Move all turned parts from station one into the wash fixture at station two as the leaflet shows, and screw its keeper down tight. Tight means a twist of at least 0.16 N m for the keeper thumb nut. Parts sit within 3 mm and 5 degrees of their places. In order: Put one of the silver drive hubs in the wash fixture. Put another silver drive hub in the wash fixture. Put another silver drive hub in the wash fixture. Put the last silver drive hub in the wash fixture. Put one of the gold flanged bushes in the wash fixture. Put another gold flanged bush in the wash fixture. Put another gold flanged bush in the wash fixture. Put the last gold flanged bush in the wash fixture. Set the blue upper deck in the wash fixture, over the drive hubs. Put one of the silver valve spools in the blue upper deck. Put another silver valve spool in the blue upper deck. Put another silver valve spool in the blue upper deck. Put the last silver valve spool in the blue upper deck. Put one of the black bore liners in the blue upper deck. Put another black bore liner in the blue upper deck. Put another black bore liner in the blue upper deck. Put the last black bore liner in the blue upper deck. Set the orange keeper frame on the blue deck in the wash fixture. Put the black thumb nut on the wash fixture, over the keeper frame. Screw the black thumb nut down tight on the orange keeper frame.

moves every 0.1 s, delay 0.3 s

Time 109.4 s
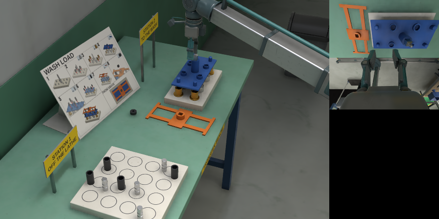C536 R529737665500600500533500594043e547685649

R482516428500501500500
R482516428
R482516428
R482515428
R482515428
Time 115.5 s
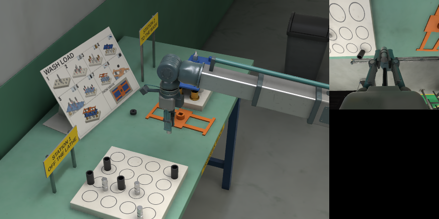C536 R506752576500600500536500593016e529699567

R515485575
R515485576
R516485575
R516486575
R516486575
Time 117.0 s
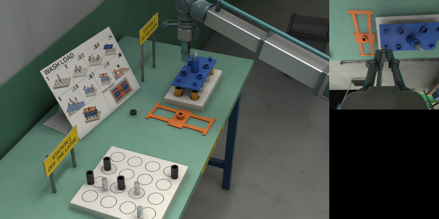C536 R523736665500600500536500593016e542684646

R513518564
R511533553
R507546537
R505551524
R503546513
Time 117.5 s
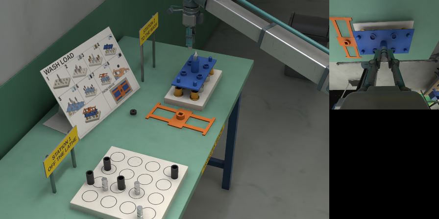C536 R529736693500600500537500593016e545682673

R501534506
R501520502
hold
hold
hold
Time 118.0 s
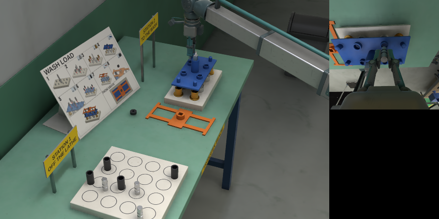C536 R530753701500600500536500593016e547698683

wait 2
R499502500
R499505500
R499507500
R499509500
R500509500
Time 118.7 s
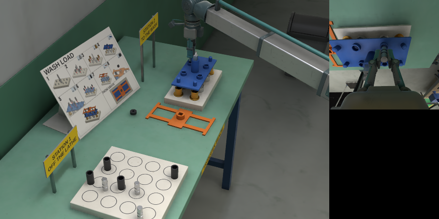C536 R530755701500600500536500593016e547700683

R500509500
R500508500
R500507500
R500505500
hold
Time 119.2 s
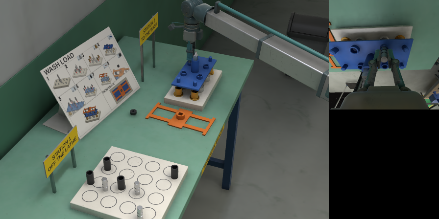C536 R530758701500600500536500593016e547703683

hold
hold
hold
R500501500500499500510
hold
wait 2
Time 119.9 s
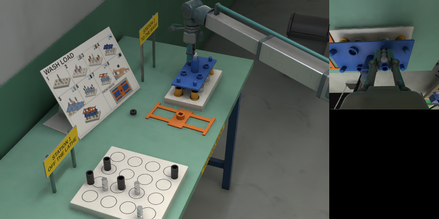C536 R530760701500600500536500593016e547705683

R500498500
R500491500
R500480500
R499463498
R498450495
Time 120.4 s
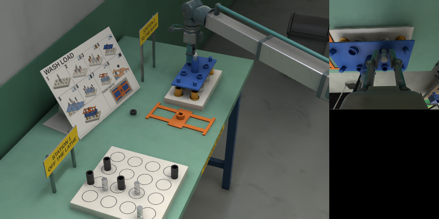C536 R530760701500600500536500593027e547705683

R496446485
R492451473
R488463457
R483477444
R481491435
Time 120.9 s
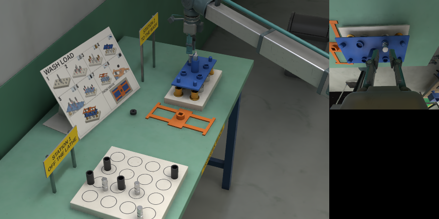C536 R529747700500600500536500593027e546693681

R479501430
R479507428
R479510427500500500505
R478511426
R478511427
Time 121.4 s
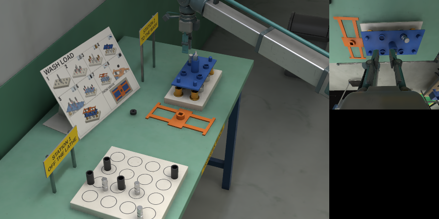C536 R524737681500600500536500593027e541685662

R478511427
R479512427
R479512426
R479512426
R479512426
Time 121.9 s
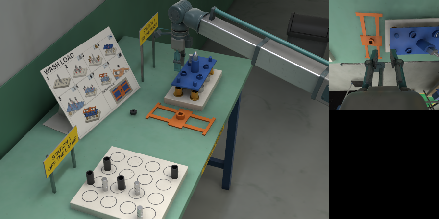C536 R515742650500600501536499593032e535689635

R479511427
R478511427
R478511427
R478511427
R479512427
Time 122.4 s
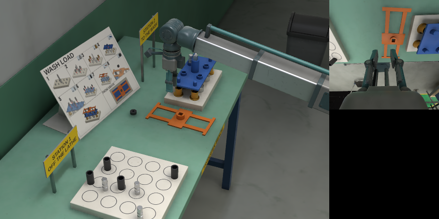C536 R507746621500600501536499593032e529693609

R479512427
R479512426
R478511426
R478511426
R478511427
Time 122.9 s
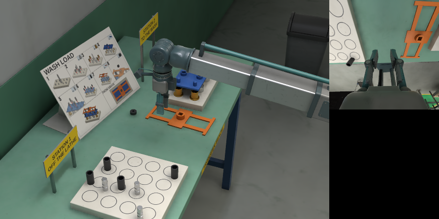C536 R499751592500600501536499593032e522697583

R479512427
R479511426
R479511426
R478511426
R479512427
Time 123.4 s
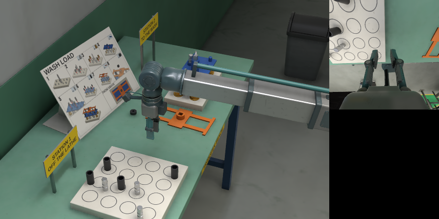C536 R491755563500600501536499593032e515701558

R480513432
R483515440
R487516457
R492516473
R496512487
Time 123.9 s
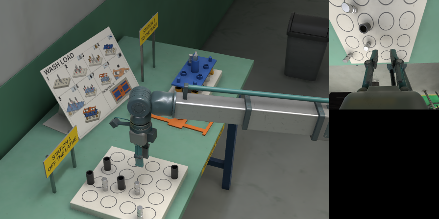C536 R483760534500600501536499593032e507705532

hold
hold
hold
hold
R500507500
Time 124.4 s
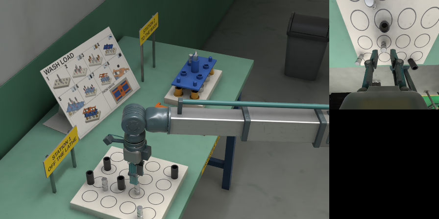C536 R479765522500600501536499593032e504710522

R500515500
R500523500
R500526500
R500523500
R500518500
R500511500
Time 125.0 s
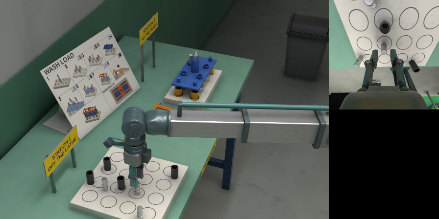C536 R479769522500600501536499593032e504713522

hold
hold
R500501500499500500468
hold
hold
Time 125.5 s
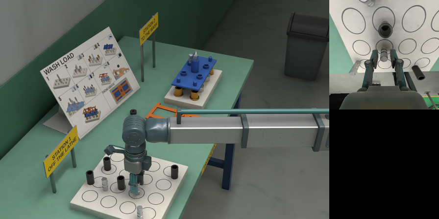C536 R479776522500600501536499593032e504719522

hold
hold
hold
R500498500
R500491500
